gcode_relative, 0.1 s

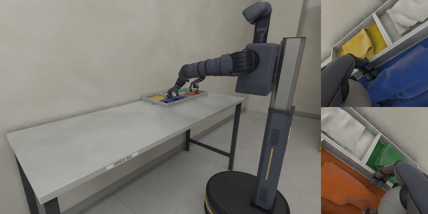R 654 -382 848, 0 0 -100, 100 -7 0, 44, tips 15 17 124, 24 76 125, 6 76 125, -10 40 66, -21 39 60. L 677 -57 822, 0 1 -100, -100 -1 0, 53, tips 14 -13 124, 24 -81 125, 6 -81 126, -10 -41 66, -22 -39 60. Base. Camera -198 1178 1211, 61 -74 -29, -77 -64 0

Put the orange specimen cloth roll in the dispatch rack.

T1 G91 G1 X0.0 Y0.1 Z2.7 A0.0 B0.0 C0.0 S56.7
T2 G91 G1 X0.0 Y-0.1 Z2.8 A0.0 B0.0 C0.0 S57.7
